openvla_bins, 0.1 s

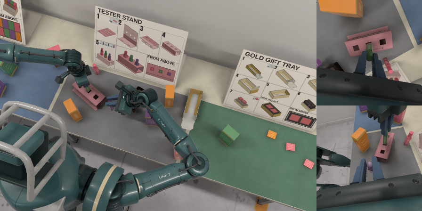R -200 -17 1353, -77 6 64, 22 -91 34, 15. L -323 -100 1440, 0 35 94, -37 -87 33, 14. Base. Camera 1445, 0 -35 -94

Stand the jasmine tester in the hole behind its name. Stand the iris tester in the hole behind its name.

128 128 128 128 128 128 28 129 129 129 128 128 128 12 128 128 128
